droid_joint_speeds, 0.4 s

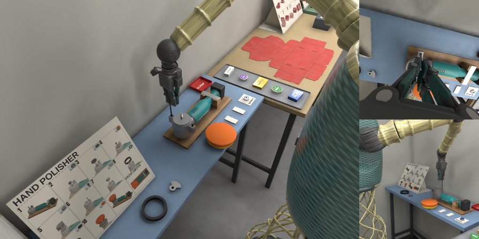R joints 113 31 47 106 103 56 68, 715 -120 199, 0 0 -100, -7 -100 0, 4. Torso joints 806. Base. Camera 162 527 929, 44 -55 -71, -80 -59 -4

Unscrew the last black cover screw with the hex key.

[-0.01, 0.02, 0.01, 0.01, -0.02, 0.01, -0.27, 1.00, 0.000, 0.000, 0.000, 0.000]
